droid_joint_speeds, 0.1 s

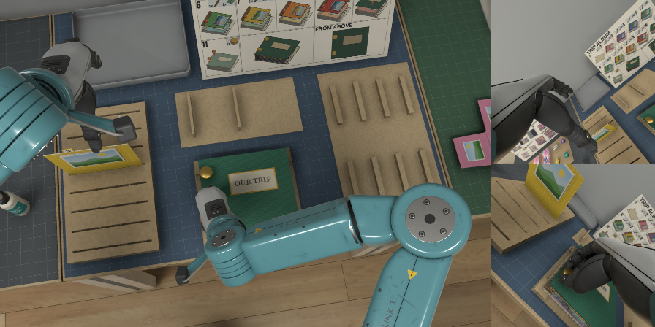R joints 119 35 -118 133 48 -70 101, 460 -108 59, 0 -1 -100, 99 15 0, 12, tips 24 34 124, 25 63 125, 6 59 124. L joints 120 1 -51 69 55 -115 53, 564 17 399, 0 0 -100, -100 0 0, 96, tips 15 12 123, 21 -106 124, 4 -106 125. Torso joints 206. Base. Camera 275 -143 979, 29 -4 -95, -14 -99 0

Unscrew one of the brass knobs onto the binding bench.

[0.20, 0.44, -0.28, -0.20, 0.33, 1.41, -1.98, 1.00, -0.015, -0.002, -0.003, 0.000, 0.000, 0.000, -0.003, 0.009, 0.005, 0.01, 0.00, 0.00, 0.00, 0.00, 0.00, 0.00, 0.00, 0.000, 0.000, 0.000, 0.000, 0.000, 0.000, 0.000, 0.000, 0.000, -0.001, 0.000, 0.000, 0.00]
